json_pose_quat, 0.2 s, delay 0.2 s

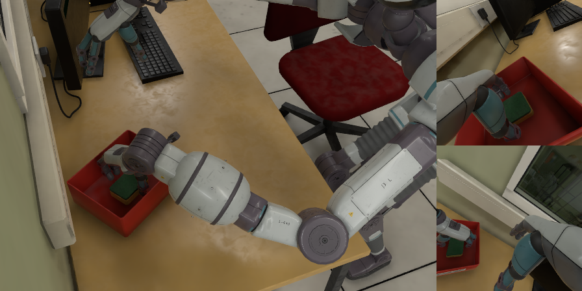R 833 -236 306, 0 0 -100, 100 0 0, 119, tips 21 -14 152, 30 130 154, 6 130 155. L 881 -52 46, 0 0 -100, -55 84 0, 85, tips 21 -6 153, 30 -110 155, 6 -111 155. Camera 944 791 1105, -24 -62 -75, -94 35 1
{"right": {"position": [0.833, -0.236, 0.306], "rotation": [0.000, 0.707, 0.707, 0.000], "gripper": 0.119, "thumb": [0.021, -0.014, 0.152], "index": [0.030, 0.130, 0.154], "middle": [0.006, 0.130, 0.155]}, "left": {"position": [0.881, -0.052, 0.046], "rotation": [0.002, -0.287, 0.958, -0.001], "gripper": 0.085, "thumb": [0.021, -0.006, 0.153], "index": [0.030, -0.110, 0.155], "middle": [0.006, -0.111, 0.155]}}

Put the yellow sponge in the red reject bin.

{"left": {"position": [0.881, -0.051, 0.095], "rotation": [0.000, -0.287, 0.958, 0.000], "thumb": [0.021, -0.005, 0.153]}}
